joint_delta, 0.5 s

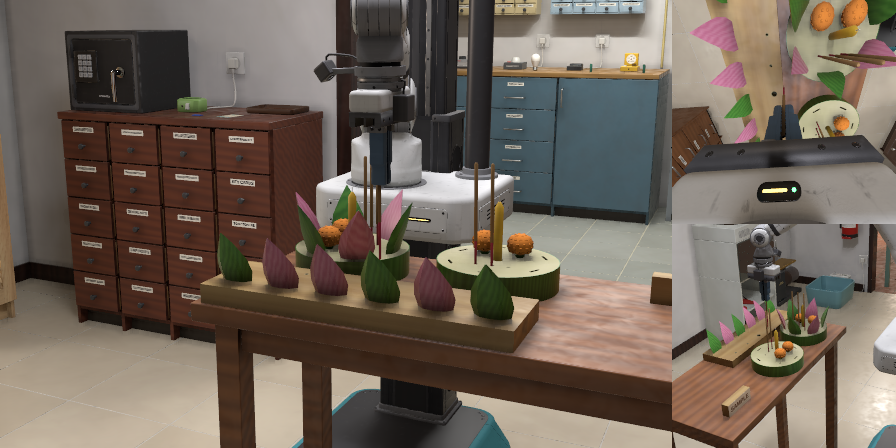R joints -22 27 94 1 58 110, 572 208 177, 0 2 -100, -100 -2 0, 4. Torso joints 455. Base. Camera 1652 672 388, -87 -43 -23, -44 90 -1

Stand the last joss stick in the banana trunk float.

R367531441494527633496 B500500500
